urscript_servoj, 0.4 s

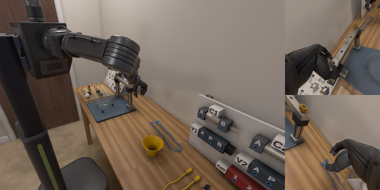R joints 94 85 -124 132 31 -49 71, 410 -309 215, 0 0 -100, 100 2 0, 35, tips 13 16 104, 20 63 105, 5 63 105, -8 34 55, -18 33 50. L joints 90 46 -107 100 94 -38 12, 519 102 258, -19 -12 -97, -72 69 6, 14, tips 14 -20 91, 15 -56 92, 5 -38 54, -8 -35 49, -19 -35 44. Torso joints 851. Base. Camera -139 -853 590, 65 62 -44, 69 -72 2
servoj([1.6469, 1.4792, -2.1686, 2.3058, 0.5428, -0.8546, 1.2379]) # right
rq_move(146) # right
set_thumb([0.013, 0.016, 0.104]) # right
set_index([0.020, 0.063, 0.105]) # right
set_middle([0.005, 0.063, 0.105]) # right
set_ring([-0.008, 0.034, 0.055]) # right
set_little([-0.018, 0.033, 0.050]) # right
servoj([1.5794, 0.8014, -1.8642, 1.7497, 1.6369, -0.6673, 0.2023]) # left
rq_move(210) # left
set_thumb([0.014, -0.020, 0.091]) # left
set_index([0.015, -0.056, 0.092]) # left
set_middle([0.005, -0.038, 0.054]) # left
set_ring([-0.008, -0.035, 0.049]) # left
set_little([-0.019, -0.035, 0.044]) # left
set_torso([0.851])
set_base([0.000, 0.000, 0.0000])

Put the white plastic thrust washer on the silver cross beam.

servoj([1.6488, 1.4820, -2.1676, 2.3089, 0.5458, -0.8562, 1.2351]) # right
rq_move(145) # right
set_middle([0.006, 0.062, 0.105]) # right
set_ring([-0.008, 0.034, 0.054]) # right
set_little([-0.018, 0.032, 0.049]) # right
servoj([1.6106, 0.5052, -1.8592, 1.6596, 1.5354, -0.6999, 0.4918]) # left
rq_move(222) # left
set_thumb([0.013, -0.021, 0.090]) # left
set_index([0.015, -0.052, 0.091]) # left
set_middle([0.005, -0.037, 0.056]) # left
set_ring([-0.008, -0.036, 0.049]) # left
set_little([-0.018, -0.034, 0.045]) # left
set_torso([0.850])
